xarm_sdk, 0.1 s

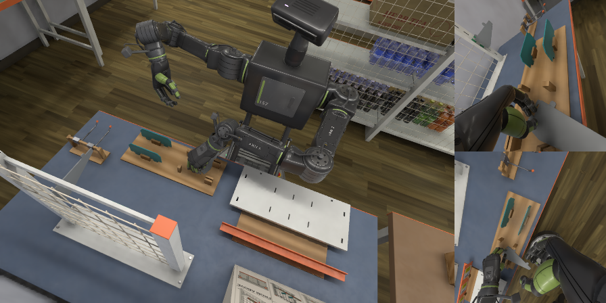R 277 -345 1016, 32 86 -40, 0 -42 -91, 33, tips 15 22 124, 24 71 126, 7 71 126, -10 40 66, -21 40 60. L 392 -191 825, 4 11 -99, -61 79 6, 9, tips 15 -35 124, 24 -59 125, 6 -59 125, -10 -40 66, -22 -39 59. Base. Camera 817 -12 1632, -55 -11 -83, -35 93 11
right.set_servo_cartesian([277.1, -344.9, 1015.6, -113.8, -7.7, -17.0])
right.set_gripper_position(296)
right.move_thumb(15.4, 22.5, 124.2)
right.move_index(24.3, 70.7, 125.5)
right.move_middle(6.7, 71.0, 125.7)
right.move_ring(-9.6, 40.4, 65.9)
right.move_little(-21.2, 39.6, 60.3)
left.set_servo_cartesian([392.4, -191.4, 825.2, 176.3, 5.9, -142.5])
left.set_gripper_position(82)
left.move_thumb(14.6, -34.6, 124.1)
left.move_index(24.3, -59.0, 125.5)
left.move_middle(6.1, -58.7, 125.4)
left.move_ring(-9.6, -40.3, 65.6)
left.move_little(-21.6, -39.4, 59.5)
base.move(0.0, 0.0, 0.0)

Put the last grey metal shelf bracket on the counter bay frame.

right.set_servo_cartesian([275.9, -342.3, 1011.7, -113.2, -7.6, -17.1])
right.set_gripper_position(297)
right.move_ring(-9.6, 40.4, 65.7)
right.move_little(-21.0, 39.6, 60.2)
left.set_servo_cartesian([391.8, -191.3, 823.5, 176.1, 5.8, -142.6])
left.set_gripper_position(92)
left.move_thumb(15.2, -34.5, 125.0)
left.move_index(24.3, -59.0, 124.5)
left.move_middle(7.1, -60.8, 125.4)
left.move_ring(-9.6, -40.5, 65.3)
left.move_little(-21.3, -38.7, 59.8)
base.move(0.0, -0.1, 0.0)
